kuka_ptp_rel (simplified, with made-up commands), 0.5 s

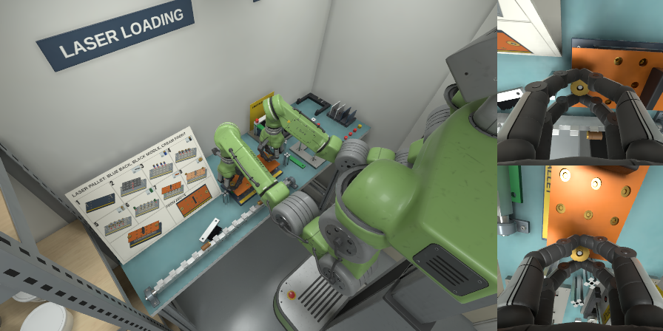R joints -22 7 59 49 116 153 122, 529 -14 54, 0 0 -100, 96 28 1, 0, tips 19 -5 145, 18 6 145, -18 7 145, -18 -4 145. L joints -1 -12 90 29 127 138 -138, 520 191 55, -1 0 -100, 7 -100 0, 0, tips 19 5 146, 18 -6 146, -18 -6 146, -18 4 146. Torso joints 690. Base. Camera 45 508 874, 48 -40 -78, -64 -77 0

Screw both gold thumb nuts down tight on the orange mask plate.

R: PTP_REL {A1 -0.03, A2 3.61, A3 -9.98, A4 9.33, A5 -8.30, A6 9.26, A7 42.50}
L: PTP_REL {A1 -0.04, A2 -0.50, A3 -0.63, A4 1.35, A5 0.15, A6 -0.34, A7 -7.43}
L: SET_thumb({thumb_x -0.9, thumb_y 4.4, thumb_z 2.2})
L: SET_index({index_x 0.0, index_y -6.1, index_z 3.3})
L: SET_middle({middle_x 0.0, middle_y -4.9, middle_z 4.1})
L: SET_ring({ring_x 0.0, ring_y 6.7, ring_z 4.1})
SET_torso({t1 1.7})
